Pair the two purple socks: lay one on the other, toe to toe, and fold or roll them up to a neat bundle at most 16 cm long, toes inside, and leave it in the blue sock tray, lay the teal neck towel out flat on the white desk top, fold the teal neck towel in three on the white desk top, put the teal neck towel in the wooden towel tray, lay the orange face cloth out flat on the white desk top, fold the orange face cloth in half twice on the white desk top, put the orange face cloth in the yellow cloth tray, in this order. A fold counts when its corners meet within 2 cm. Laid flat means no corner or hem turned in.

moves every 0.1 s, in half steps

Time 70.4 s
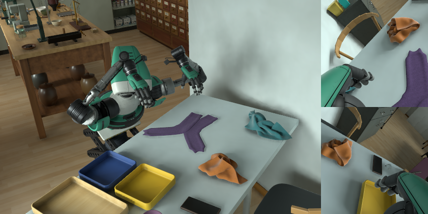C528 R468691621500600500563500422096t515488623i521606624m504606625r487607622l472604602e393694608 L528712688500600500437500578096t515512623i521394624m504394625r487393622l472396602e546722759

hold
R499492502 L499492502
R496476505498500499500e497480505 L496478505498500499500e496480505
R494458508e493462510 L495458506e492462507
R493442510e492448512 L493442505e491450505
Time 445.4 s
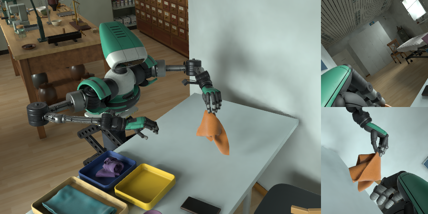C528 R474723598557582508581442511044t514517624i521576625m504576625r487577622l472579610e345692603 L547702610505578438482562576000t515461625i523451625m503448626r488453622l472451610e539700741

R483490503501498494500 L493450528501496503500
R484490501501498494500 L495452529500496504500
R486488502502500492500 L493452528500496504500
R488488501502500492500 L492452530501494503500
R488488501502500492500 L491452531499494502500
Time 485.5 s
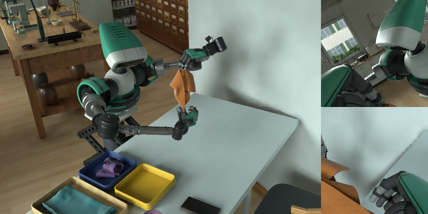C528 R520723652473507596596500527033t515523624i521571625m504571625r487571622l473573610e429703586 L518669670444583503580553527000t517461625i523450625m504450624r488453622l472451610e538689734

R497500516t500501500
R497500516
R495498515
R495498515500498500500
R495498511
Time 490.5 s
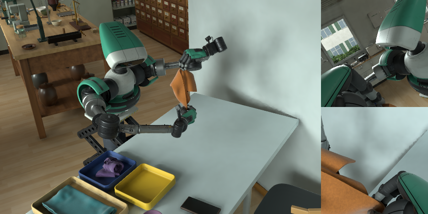C528 R519723657472507596596500528000t515545622i520557625m504555624r488551621l472553610e429703586 L518669670444583503580553527000t517461625i523450625m504450624r488453622l472451610e538689734

hold
hold
hold
hold
hold
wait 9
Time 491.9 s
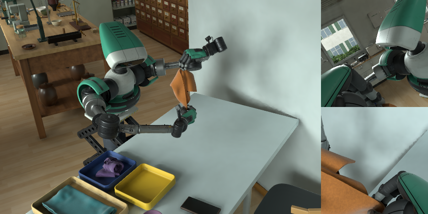C528 R519723657472507596596500528000t515545622i520557625m504555624r488551621l472553610e429703586 L518669670444583503580553527000t517461625i523450625m504450624r488453622l472451610e538689734

hold
hold
hold
hold
hold
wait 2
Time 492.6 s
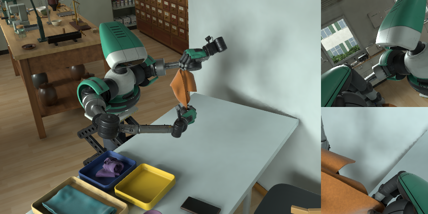C528 R519723657472507596596500528000t515545622i520557625m504555624r488551621l472553610e429703586 L518669670444583503580553527000t517461625i523450625m504450624r488453622l472451610e538689734

hold
hold
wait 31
R496500498500516500500 L500500504501498498500
R495500496500532500500 L503500508
R492498494500540500500 L504498511500496500500
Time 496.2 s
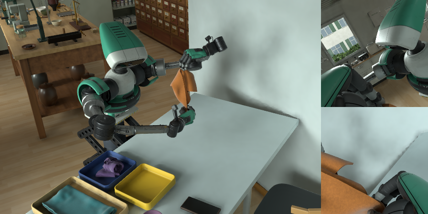C528 R519723657485507599599500515000t515545622i520557625m504555624r488551621l472553610e424704584 L519670671445583503580552528000t517461626i523450625m504450624r488453622l472451610e538689735

R492496494500540500500 L505496509500496500500
R492496494500540500500 L506498510500496500500
R494498495500538500500e447508490 L508500511500496500500
R491496496500536500500 L506500510500494500500
R490496497500536500500 L506500510500494500500
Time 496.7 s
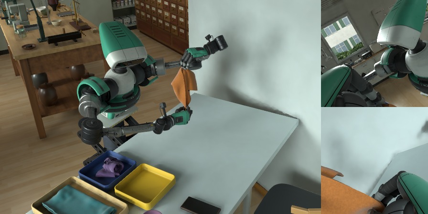C528 R518722655518508598598500482000t515545622i520557625m504555624r488551621l472553610e410706581 L521669673444583500579553531000t517461626i523450625m504450624r488453622l472451610e538689738

R491496496498534499500m500493497 L505502509502494501500
R492494494498534499500 L505500507502494501500
R492494494499532497500 L505500507501492498500
R492494494501530498500 L505500507501492498500
R494494495500528500500l500499500 L505502509500492500500
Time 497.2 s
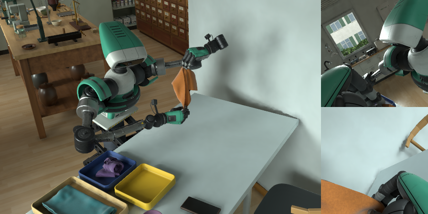C528 R517721653545508589589499455000t514545622i519557625m504556625r488551621l472553610e400718582 L522670675445583498577552537000t517461626i523450625m504450624r488453622l472451610e538690742

R495492493500526500500 L505502507502492501500
R495492491500524500500 L505502507502490501500
R495490491499522497500 L505502504500490500500
R495490493498522499500 L502502505500490500500
R493490492498520499500 L504502506501490498500
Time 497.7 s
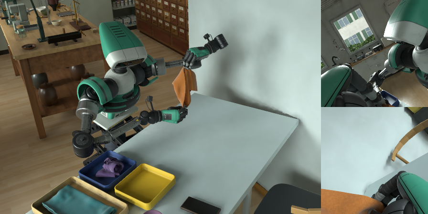C528 R517719651562509578579498438000t514545622i519557625m504556625r488551621l472552610e396727585 L523671676445583494574552543000t517461625i523450625m504450625r488453622l472451610e538691746

R494490490500516500500 L504502506503490499500
R494490488499514497500 L503502504502490501500
R494490490498512499500 L502504501502490501500
R495488491498510499500 L502502501500488500500
R495488491 L501502503501488498500
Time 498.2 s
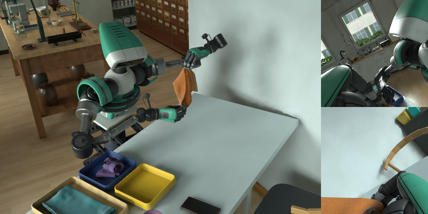C528 R516717648569510571572497431000t514545622i519557626m504556625r488551621l472552610e395729586 L524672676445583491570551550000t517461625i523450625m504450625r488453622l472451610e538692750

R496490489498504499500 L501502503502488501500
R495488487496502500500 L502504501502490501500
R494486486493500501500 L501506498502488501500
R492480485491500505500 L501508498503488499500
R490478484488500507500 L502510501504486500500
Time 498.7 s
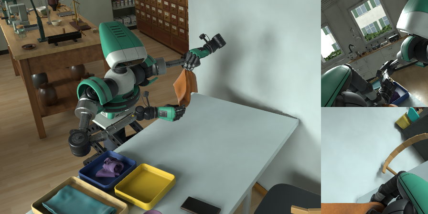C528 R514713644570515570571495430000t514545622i519557626m504556625r488551621l472552610e393724585 L524673676447584486564550558000t516461625i523450625m504449625r488453622l472451610e537693755

R489474481483500507500 L502510501505486503500
R491474478480500508500 L503512499505484503500e498516519
R491470478478502509500 L503514499505484503500
R491468478477502511500e493442488 L504516497506482501500
R493466479474502512500 L504514500505482503500
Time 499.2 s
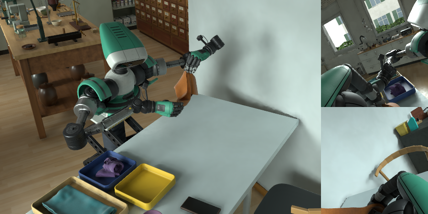C528 R512708639569530565571489430000t514545622i519557626m504556625r488551621l472552610e390712581 L525676676447583483555549568000t516461625i523451625m504449625r488453622l472451610e536695760

R492464480473502514500 L503518499507484503500
R494464481473502514500 L504520500507484503500
R494464481472502513500 L505520498507482503500
R494464481472504513500 L505520498506482505500
R492462485473504514500 L504520495508484506500
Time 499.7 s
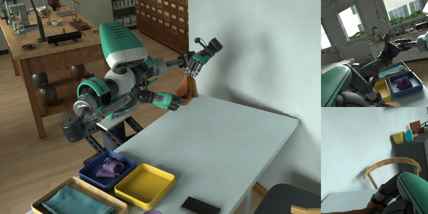C528 R510699633566554552571480432000t514545622i519557626m504556625r488551621l472552610e391701580 L526682675447582480541546579000t516461625i523451625m504449625r488453622l472451610e534697766

R494464488474504512500 L504518495508484506500
R499464488476504513500 L505518498506484505500
R499464488477502511500 L505516498506484505500
R498462490477502511500 L504516497506486505500
R498464490477500511500e519466502 L503516495506486505500
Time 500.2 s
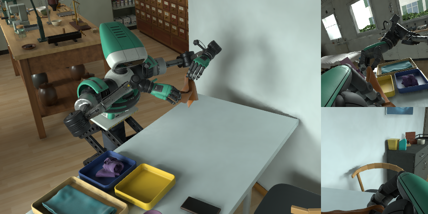C528 R509691630560570538572473436000t514545622i519557626m504556625r488551621l472552610e396694580 L528685674446581479531543585000t516460625i523450625m503449625r488453622l472451610e533698770

R499508502505500498500 L498502499500500500500
hold
R497514505
L498496499
hold
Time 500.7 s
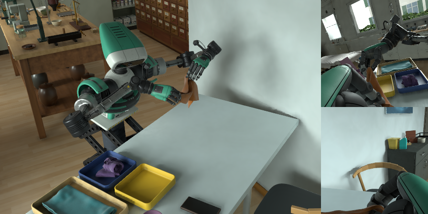C528 R509693630561567541571475435000t514545622i519557626m504556625r488551621l472552610e396694580 L527686674446581479531543585000t516460625i523450625m503449625r488453622l472451610e533698770

hold
hold
hold
hold
hold
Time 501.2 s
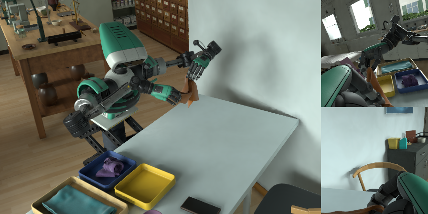C528 R509693631561567541571475435000t514545622i519557626m504556625r488551621l472552610e396694580 L527686674446581479531543585000t516460625i523450625m503449625r488453622l472451610e533698770

hold
hold
hold
hold
hold
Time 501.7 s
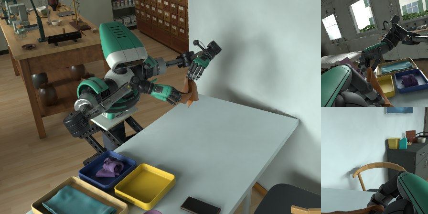C528 R509693631561567541571475435000t514545622i519557626m504556625r488551621l472552610e396694580 L527686674446581479531543585000t516460625i523450625m503449625r488453622l472451610e533698770

hold
hold
hold
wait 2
L499498502t502470486i496516493m501509496
R502496501 L501496503t501483492i497504498m501500498r499492501l499494501
